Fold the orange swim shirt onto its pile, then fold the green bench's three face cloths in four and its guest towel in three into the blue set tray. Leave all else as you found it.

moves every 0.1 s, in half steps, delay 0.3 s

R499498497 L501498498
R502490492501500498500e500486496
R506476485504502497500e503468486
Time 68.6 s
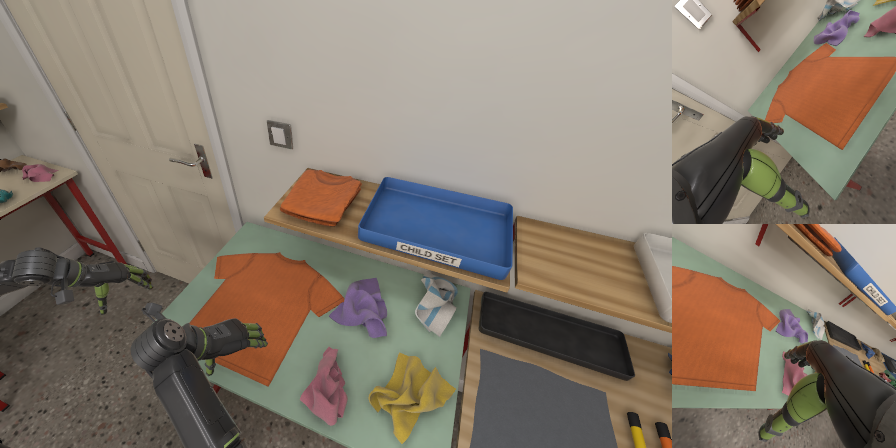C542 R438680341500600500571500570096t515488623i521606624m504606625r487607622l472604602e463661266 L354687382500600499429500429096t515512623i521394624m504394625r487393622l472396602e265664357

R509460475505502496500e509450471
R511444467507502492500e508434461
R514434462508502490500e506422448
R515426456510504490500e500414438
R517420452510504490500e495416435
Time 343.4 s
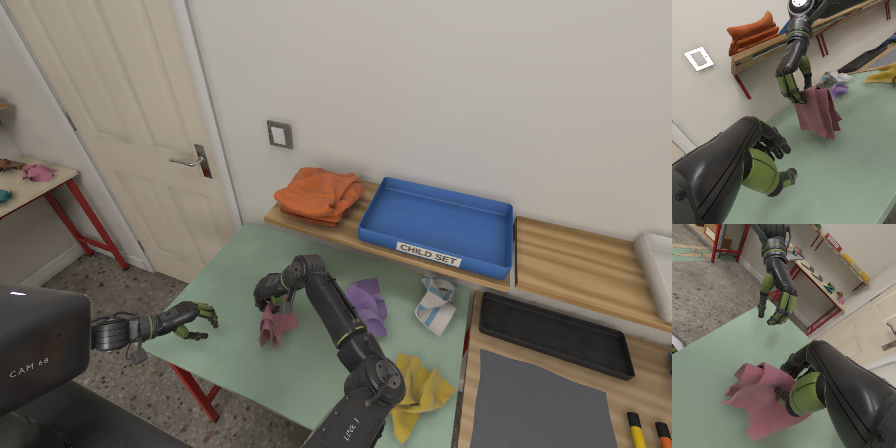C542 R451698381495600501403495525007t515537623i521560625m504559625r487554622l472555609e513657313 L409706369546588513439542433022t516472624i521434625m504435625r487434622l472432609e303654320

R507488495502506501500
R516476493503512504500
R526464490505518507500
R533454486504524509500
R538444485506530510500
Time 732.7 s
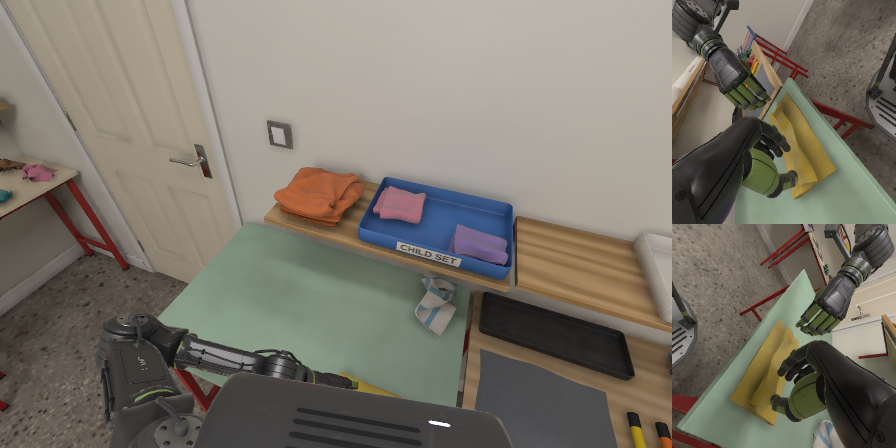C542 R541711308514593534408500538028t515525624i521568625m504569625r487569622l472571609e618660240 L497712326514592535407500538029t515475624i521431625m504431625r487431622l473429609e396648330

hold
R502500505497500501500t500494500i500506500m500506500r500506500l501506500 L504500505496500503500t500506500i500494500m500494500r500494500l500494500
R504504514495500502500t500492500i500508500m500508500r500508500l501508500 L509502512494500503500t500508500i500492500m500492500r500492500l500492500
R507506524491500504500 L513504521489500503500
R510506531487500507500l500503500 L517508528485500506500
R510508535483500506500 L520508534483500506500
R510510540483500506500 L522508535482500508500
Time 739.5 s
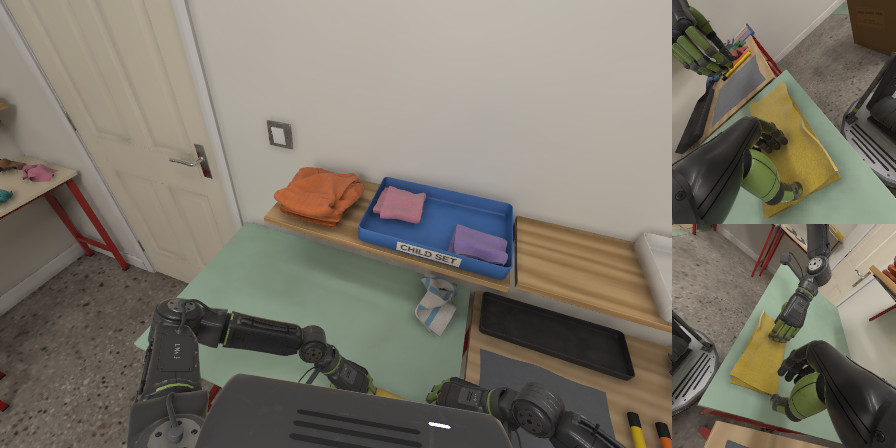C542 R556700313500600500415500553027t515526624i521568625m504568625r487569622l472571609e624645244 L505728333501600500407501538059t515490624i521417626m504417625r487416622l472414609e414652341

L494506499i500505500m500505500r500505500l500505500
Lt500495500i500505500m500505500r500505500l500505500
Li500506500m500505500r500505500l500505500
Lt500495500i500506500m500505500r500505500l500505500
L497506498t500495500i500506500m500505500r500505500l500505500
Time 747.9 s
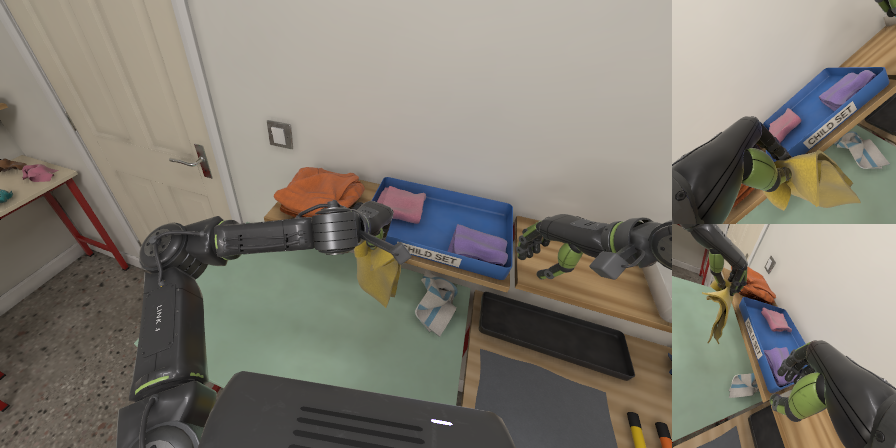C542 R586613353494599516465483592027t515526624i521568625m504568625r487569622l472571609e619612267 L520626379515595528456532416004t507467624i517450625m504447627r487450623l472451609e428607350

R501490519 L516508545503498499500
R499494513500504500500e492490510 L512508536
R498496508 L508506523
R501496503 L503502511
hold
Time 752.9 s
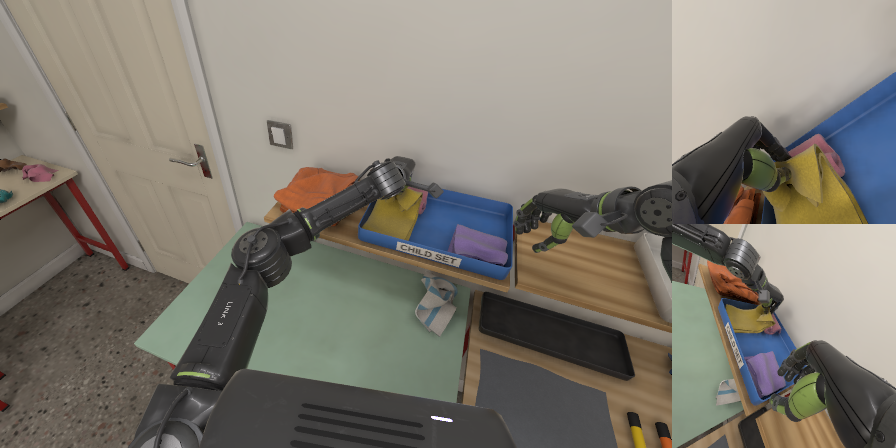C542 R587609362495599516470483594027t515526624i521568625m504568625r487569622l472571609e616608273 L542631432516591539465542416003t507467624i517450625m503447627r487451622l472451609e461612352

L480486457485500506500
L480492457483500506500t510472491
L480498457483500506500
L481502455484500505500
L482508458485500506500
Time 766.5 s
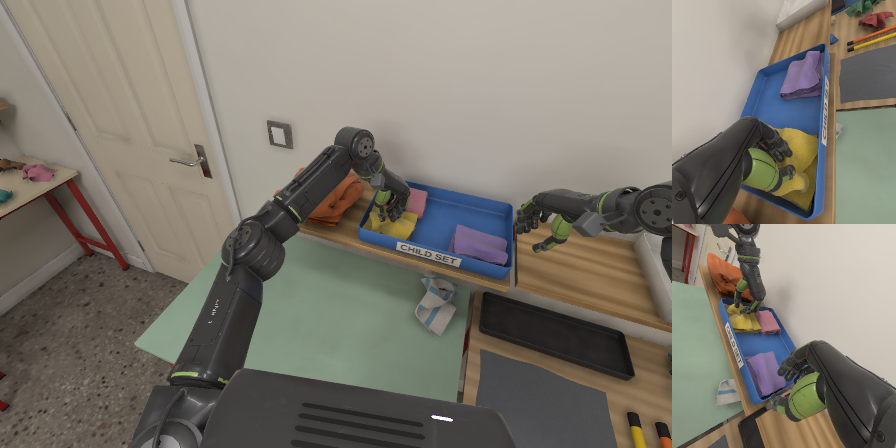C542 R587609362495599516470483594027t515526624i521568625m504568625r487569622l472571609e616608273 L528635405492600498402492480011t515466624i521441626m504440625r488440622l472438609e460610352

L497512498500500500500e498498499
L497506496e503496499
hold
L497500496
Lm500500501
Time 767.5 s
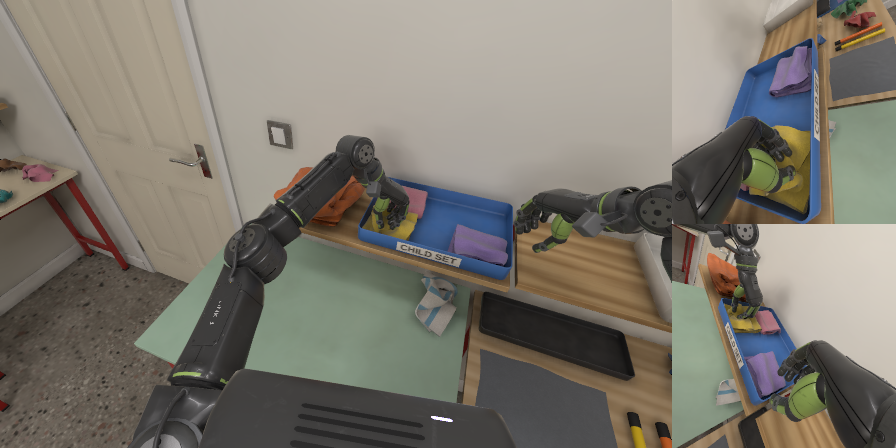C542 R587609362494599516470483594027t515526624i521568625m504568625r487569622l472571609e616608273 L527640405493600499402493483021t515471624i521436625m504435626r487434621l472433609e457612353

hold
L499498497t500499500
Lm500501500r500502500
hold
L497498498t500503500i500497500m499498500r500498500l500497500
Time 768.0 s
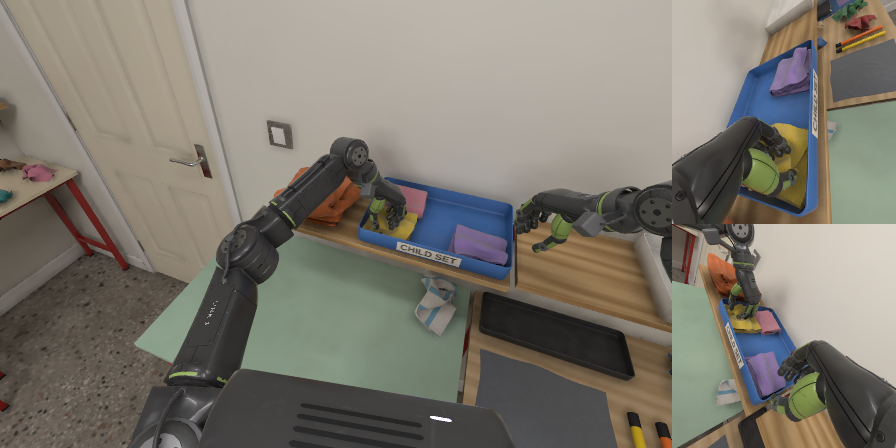C542 R587609362495599516470483594027t515526624i521568625m504568625r487569622l472571609e616608273 L527640405495600499402494483024t515472624i521435626m505432625r488434622l472432609e455614353

L493498496t500506500i500494500m499494500r500493500l500494500
L487498495501500498500m499493500r500493500
L489498496r499494500
hold
hold
Lm501500500
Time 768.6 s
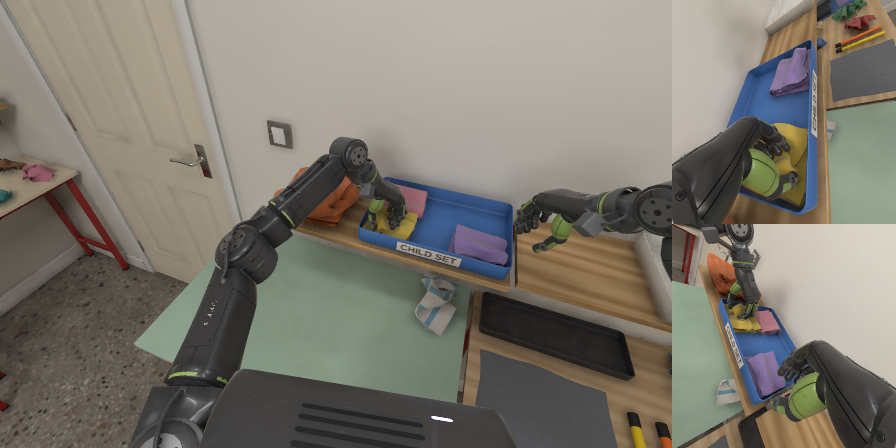C542 R587609362495599516470483594027t515526624i521568625m504568625r487569622l472571609e616608273 L525640404495600499402495483035t515478624i521429626m504426625r488427622l472427609e452614353

L497498496t500503500i500497500m501498500r500498499l500497500
L493498496t500506500i500494500m501494500r501494499l500494500
L489496496499500502500r501493500
L489496496r500498500
Lr500501501
hold
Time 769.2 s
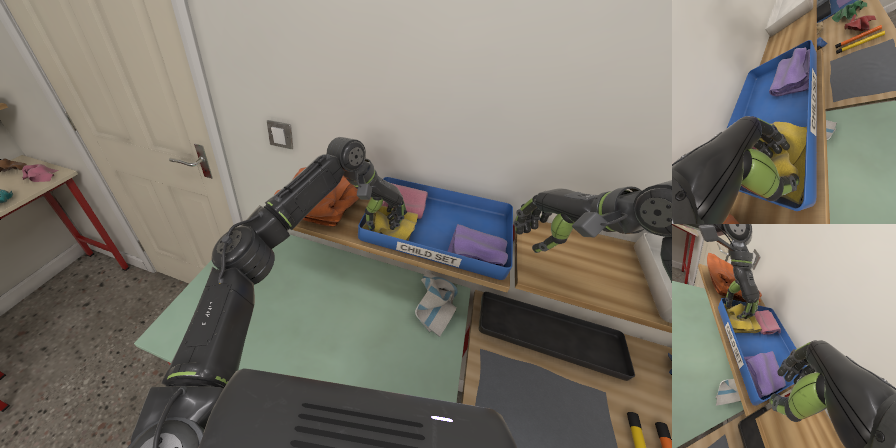C542 R587609362495599516470483594027t515526624i521568625m504568625r487569622l472571609e616608273 L524640404495600499402495483043t515481624i521425626m504422625r487422621l472422609e452614353

Lm499500501
Lt500498500i500502500r500503500l500501500
L497494496501498498500t500497500m499500500r500506500l500504500
L497488496502494497500t500499500i500501500m500502500r500502500l500501500
L497480498502492497500t500497500i500502500r500505500l500504500
L496474500501490494500t500500501i500500499r500500499l500499500
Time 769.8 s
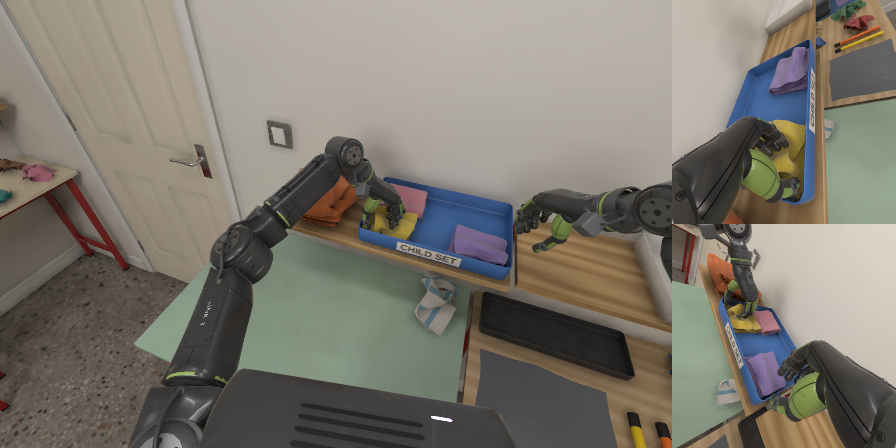C542 R587609362495599516470483594027t515526624i521568625m504568625r487569622l472571609e616608273 L524639404495600499402494483046t515483624i521424626m504420626r488423622l472421609e451614353

L497472501501484494500t500501500i500499500m500503500
L497474501501476494500t500501500i500499500r500497500
L499478502503470495500
L498484503502466497500
L499488506501466498500
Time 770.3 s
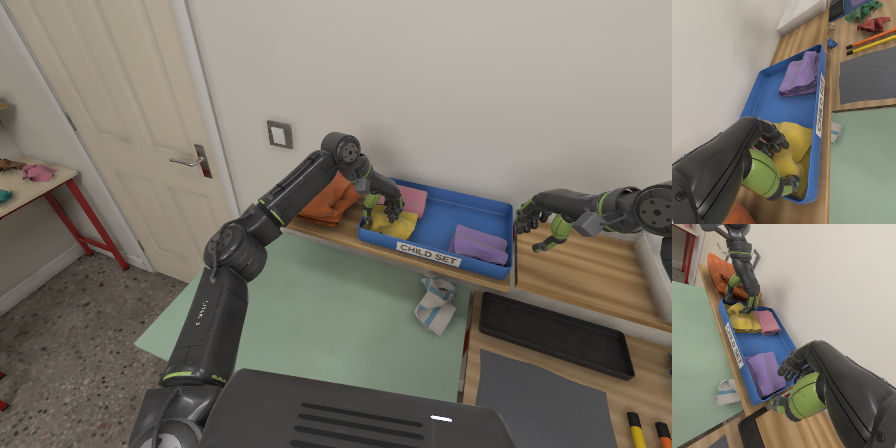C542 R587609362495599516470483594027t515526624i521568625m504568625r487569622l472571609e616608273 L524634405499600500404499472043t515482625i521425625m504423626r488426621l472423609e448613353

L499488506502464497500
L497488505502464497500
L497488505501464498500
L500492504503464499500e504484497
L501496503503464499500e502486497
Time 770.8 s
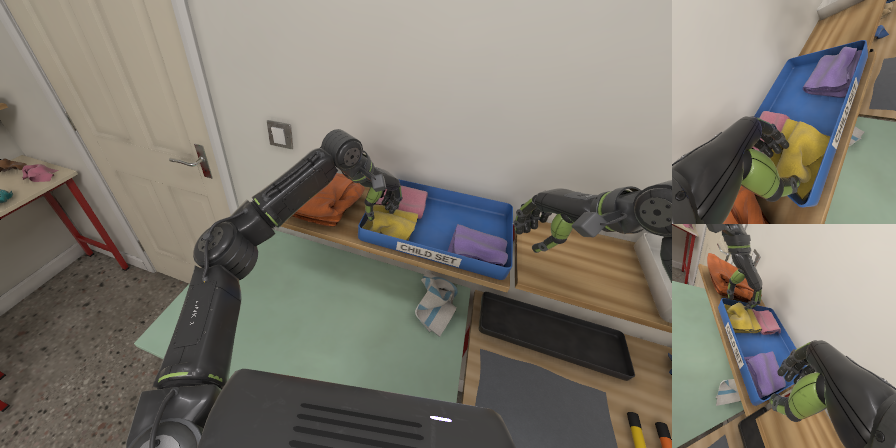C542 R587609362495599516470483594027t515526624i521568625m504568625r487569622l472571609e616608273 L524630407503600502420503440043t515482625i521425625m504424626r488424622l472422609e444611353

L500498504504464497500
L499500506504466497500
L498500503503468499500
L498500503501470498500
L499500502501474498500
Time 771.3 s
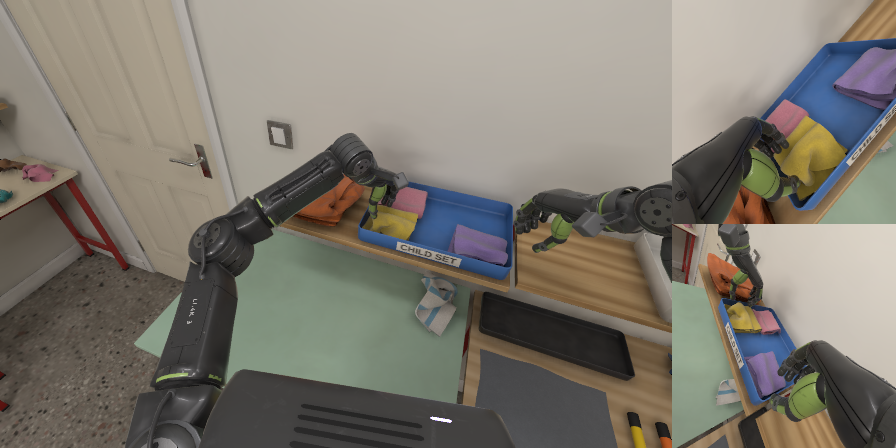C542 R587609362495599516470483594027t515526624i521568625m504568625r487569622l472571609e616608273 L524629409503600505441506419043t515482625i521425625m504424626r488424622l472422609e444608353

L500500500503482499500
L498498499502490501500
hold
hold
L499502497t500497500i500502500m500503500r500503500l500502500
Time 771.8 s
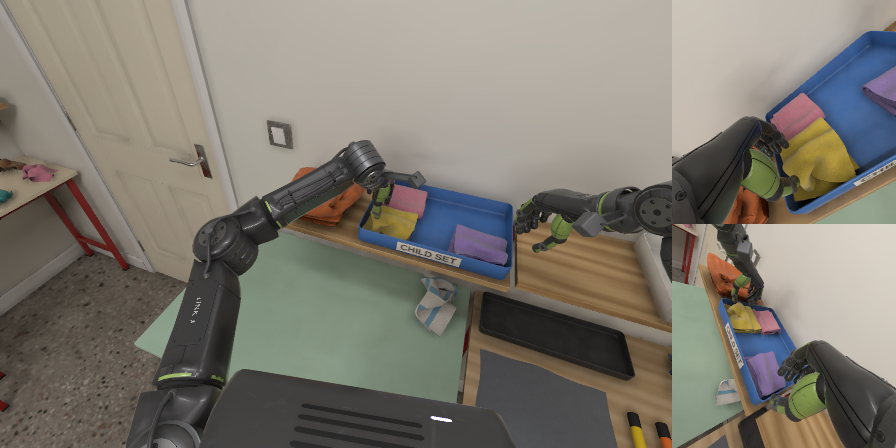C542 R587609362495599516470483594027t515526624i521568625m504568625r487569622l472571609e616608273 L524630410503600507462507408043t515482625i521425625m504424626r488424622l472422609e446607352

L498508499t500495500i500505500m500505500r500505500l500504500
L498514499t500497500i500501500m500501500l500504500
L497518501t501490498i500505499m500503499
L497518501t500496499i500502499
L497518501t501491498i500506499m500504499
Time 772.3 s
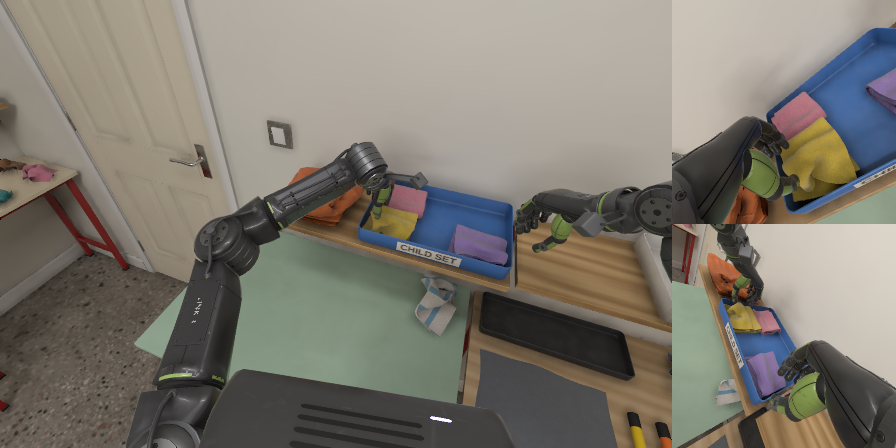C542 R587609362495599516470483594027t515526624i521568625m504568625r487569622l472571609e616608273 L524631410502600507462507408036t515479625i521428625m504428626r488428622l472425609e446608353

L497518501t500501500i500500501m500501500
L497518501t499505501i500499501
L497514501498500499500
L498510499
L498504499e504496500
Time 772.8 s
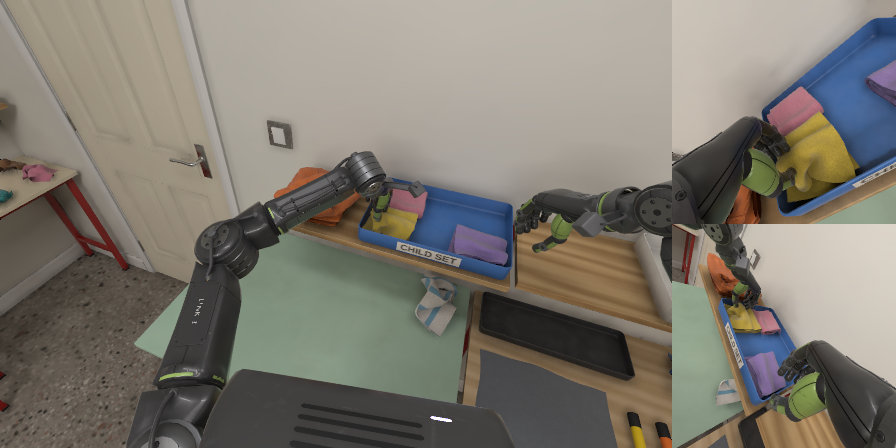C542 R587609362495599516470483594027t515526624i521568625m504568625r487569622l472571609e616608273 L524637411502600507462507408028t515473623i521431625m504430625r488429622l472427609e446611353

hold
hold
hold
Lt500496500i500505500m500504500r500505500l500505500
hold
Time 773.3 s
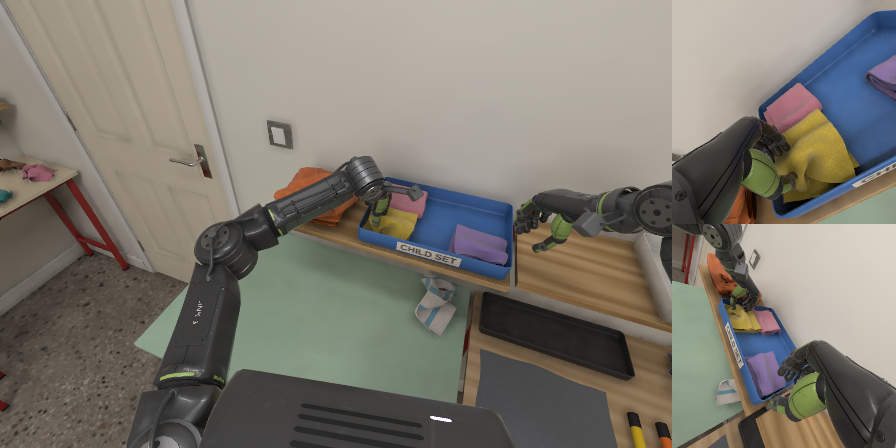C542 R587609362495599516470483594027t515526624i521568625m504568625r487569622l472571609e616608273 L524639411503600506462506408032t515477624i521430625m504430625r488429622l472427609e445611353

Lt500496500i500505500m500504500r500505500l500505500
Lt500496500i500505500m500504500r500505500l500505500
Li500505500m500504500r500505500l500506500
Lt500496500i500506500m500504500r500505500l501506500
Lt500496500i500506500m500504500r500505500l501506500
Lt500496500i500506500m500504500r500505500l500506500
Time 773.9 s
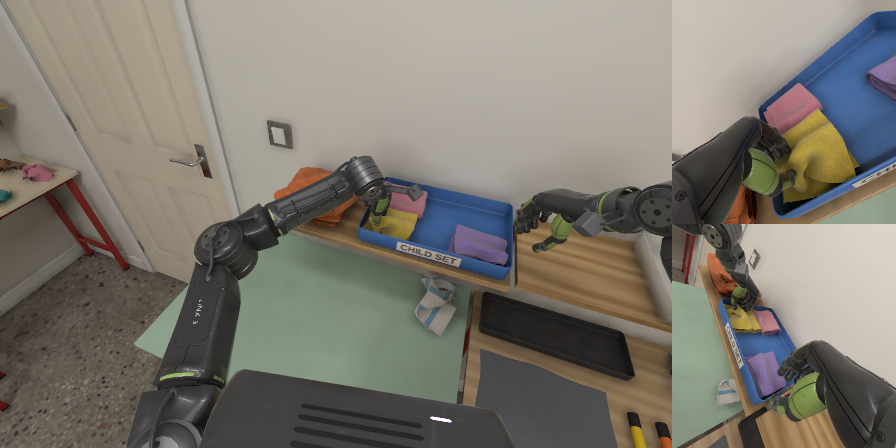C542 R587609362495599516470483594027t515526624i521568625m504568625r487569622l472571609e616608273 L524639411503600506462506408020t515471624i521437626m504436625r488436622l472434609e445611353

Lt500496500i500507499m500505500r500505500l500506500
Lt500496500i500507499m500505500r500505500l500506500
Lt500495500i500507499m500505500r500505500l500506500
Lt500494500i500507499m500505500r500506500l500506500
Lt500493499i500507498m500505500r500506500l500505500
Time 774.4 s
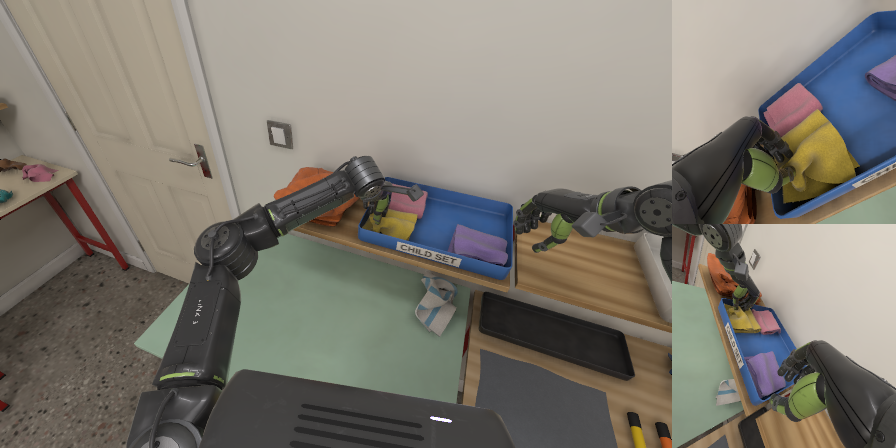C542 R587609362495599516470483594027t515526624i521568625m504568625r487569622l472571609e616608273 L524639411503600506462506408008t515467625i521445626m504443625r488445622l472444610e445611353

Lt500495499i499507498m500506500r500505500
L498496499t500496499i499504499m500506500
L498492499t501492498i499505498m500502499
L500486500t501484496i499509497m501503498
L501482503t502477493i499512496m501504497
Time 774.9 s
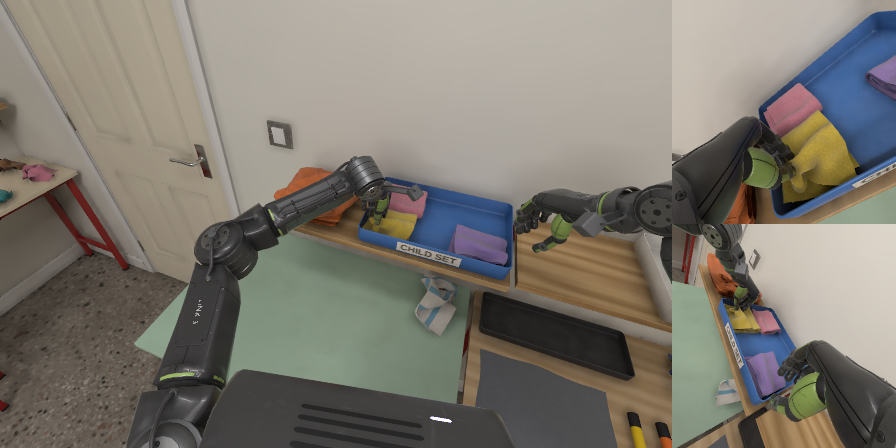C542 R587609362495599516470483594027t515526624i521568625m504568625r487569622l472571609e616608273 L524639411503600506462506408004t515467626i522447626m504449626r487452622l472451610e445611353

L501480503497500501500t502476492i498514495m501506497
L502482501
L501482503
L498480503499500502500i499514495
L499482502
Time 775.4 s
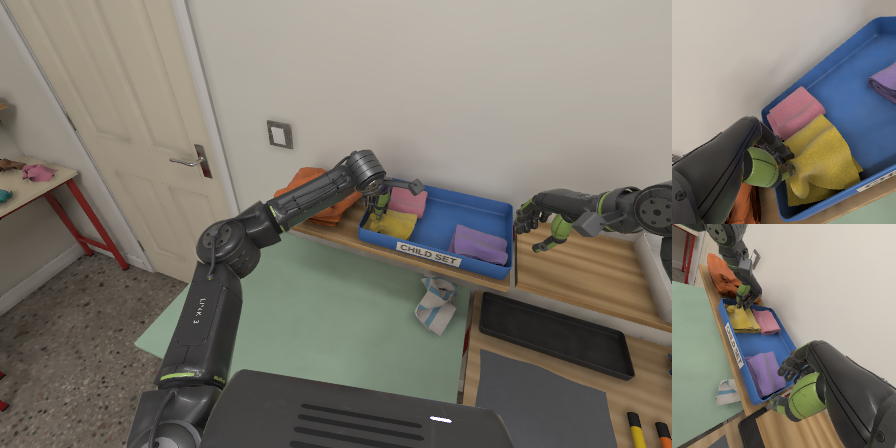C542 R587609362495599516470483594027t515526624i521568625m504568625r487569622l472571609e616608273 L525635412502600505462505408002t514464625i521447626m504449626r488453622l472451610e448609353

L500486500
L500490500
L498494499
hold
hold
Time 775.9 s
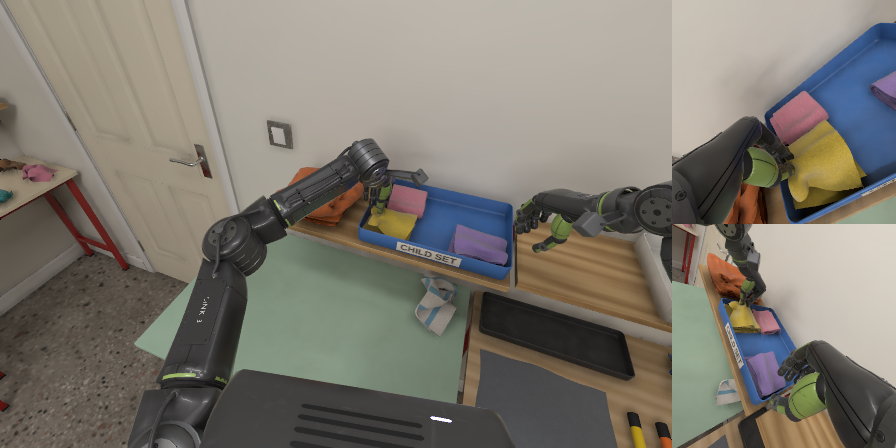C542 R587609362495599516470483594027t515526624i521568625m504568625r487569622l472571609e616608273 L525631414502600504462504408002t514464626i521447626m504449626r488453622l472451610e451607352

L496502495498498503500
L492504493498498508500
L493506492498500512500
L495510493499500513500
L497514496502500513500
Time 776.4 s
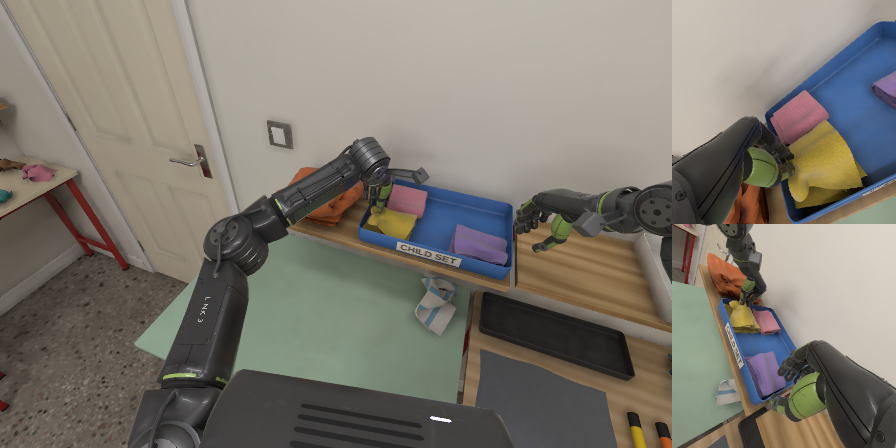C542 R587609362495599516470483594027t515526624i521568625m504568625r487569622l472571609e616608273 L524632413498600503463502407002t514465626i521447626m504449626r488453622l472451610e451606352

L498516499503500511500
L499516502503500511500
L500516504503500511500
L502516505504500509500
L503516506503500506500
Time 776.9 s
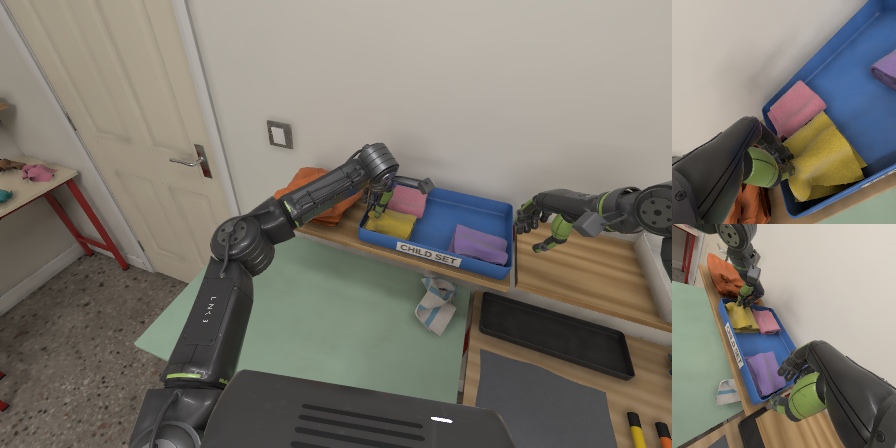C542 R587609362495599516470483594027t515526624i521568625m504568625r487569622l472571609e616608273 L524636413487599505462499407002t514465626i521448626m504449626r488453622l472451610e455606352

L503512506502500505500
L501508503503500504500
L499504502
hold
hold
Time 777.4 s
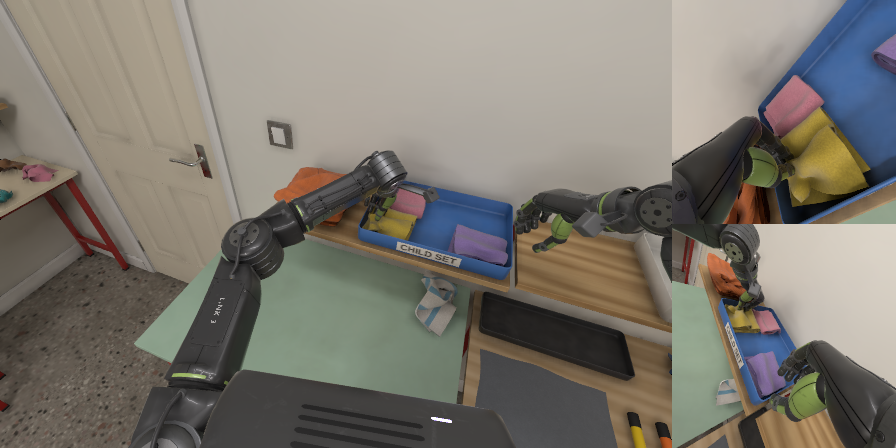C542 R587609362495599516470483594027t515526624i521568625m504568625r487569622l472571609e616608273 L525640415481598507462500407002t514465626i521448626m504449626r488453622l472451610e459608352

hold
L498498499502500501500t503479493i499512496m500505497r500499500l500499500
L497500501504500500500t502488496i500502499m500499498r500494500l498493501
Lt501498498i500495499m500493499r500491500l500491500
Lt501502499i500493500m500491500r500488500l501488500
Li500490499m500492500r500493499l501491500
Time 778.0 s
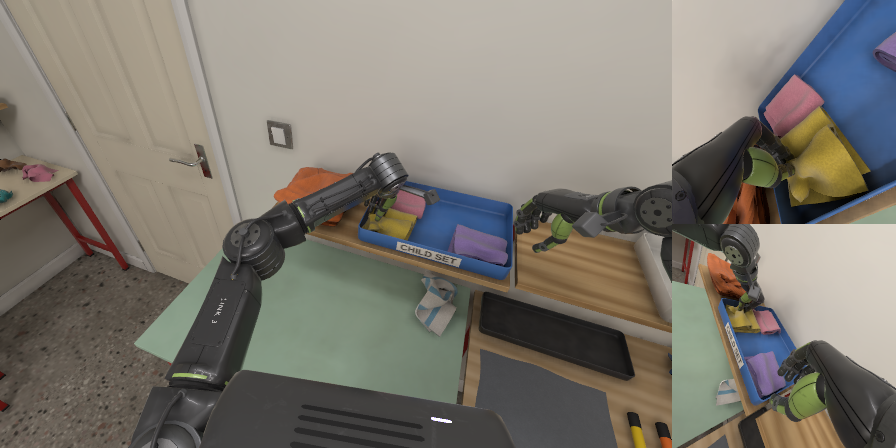C542 R587609362495599516470483594027t515526624i521568625m504568625r487569622l472571609e616608273 L525640416481598509462501407002t514465626i521447626m504448626r488451622l472449610e459608352

Li500494498m500496500r500495500l501495499
Lt501502500i500498499m500499500
L498496499t500507500i500496500m500495500r500492500l500494499
L502496505501502498500t500506500
L504496509r500495500
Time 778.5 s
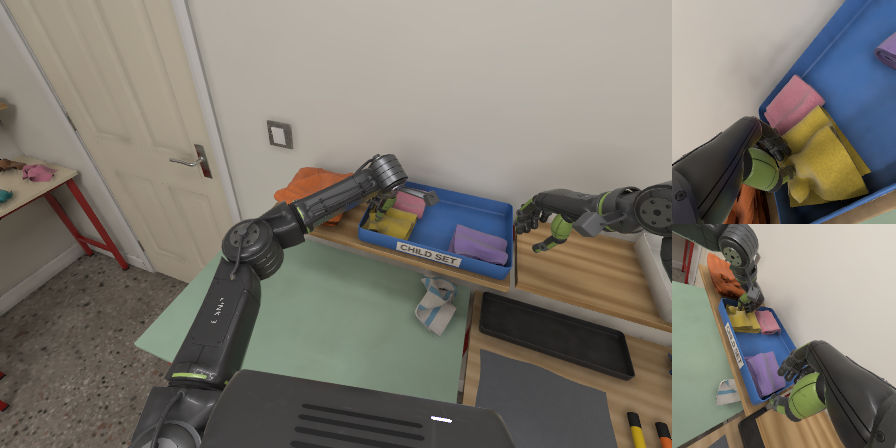C542 R587609362495599516470483594027t515526624i521568625m504568625r487569622l472571609e616608273 L525640416481598509463501407014t515467624i521438625m504439625r488439622l473437609e458608352

hold
hold
hold
L497498498
L497498501t500506500i500494500m500494500r500494500l500494500
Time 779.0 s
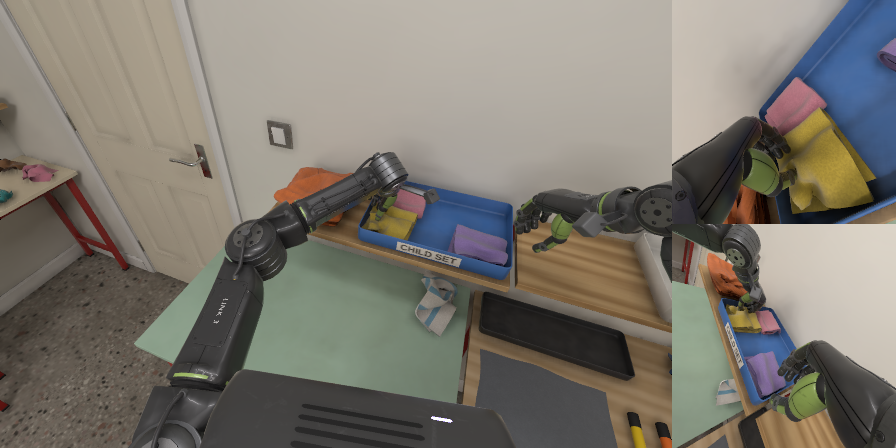C542 R587609362495599516470483594027t515526624i521568625m504568625r487569622l472571609e616608273 L526640417482598510462502408024t515473624i521434625m504434625r487433622l472432609e460608352

L500498504
L502500508500498500500m500495500
hold
Li500498500
hold
Lm500499500
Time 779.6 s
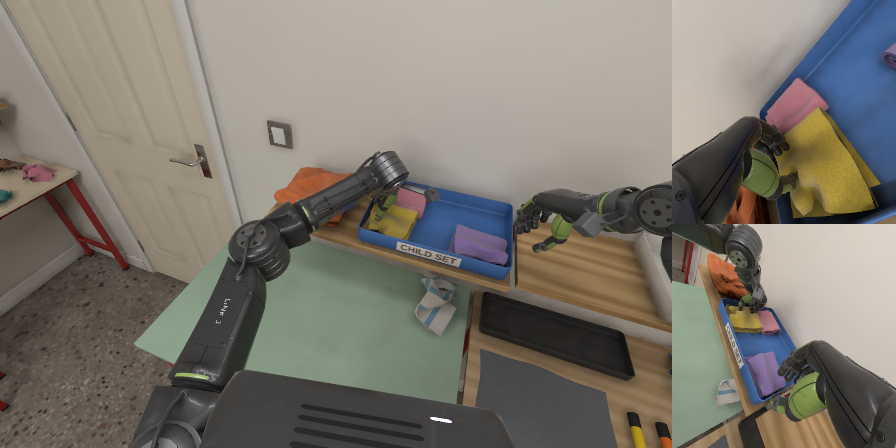C542 R587609362495599516470483594027t515526624i521568625m504568625r487569622l472571609e616608273 L526640419481598509463502407035t514478624i521429625m504429625r487427622l472426609e462608351

L497496498
L497488498501500498500
L497480496
L498472495500502496500
L498468495501502494500
L497466494500500491500i500501500
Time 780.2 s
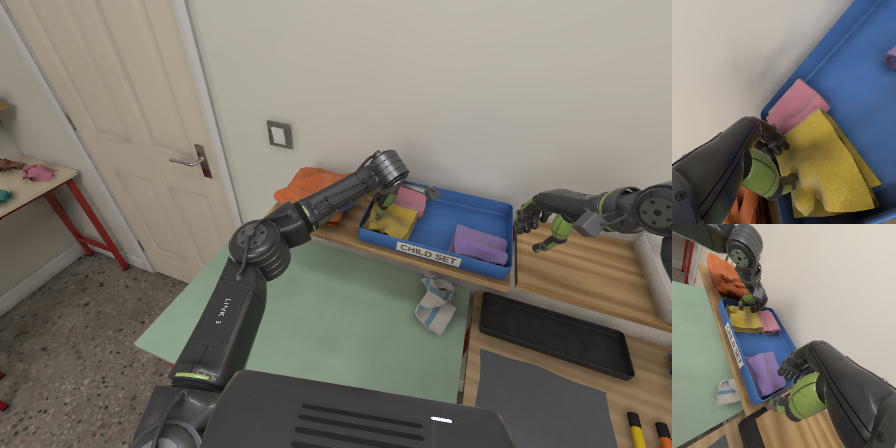C542 R587609362495599516470483594027t515526624i521568625m504568625r487569622l472571609e616608273 L526638419482598510462502407036t514478624i521427625m504428625r487427622l472426609e461607351

L496466491500500488500e489484499
L496466491500502488500
L498468492500502488500
L498474492499500490500
L498482492499500493500
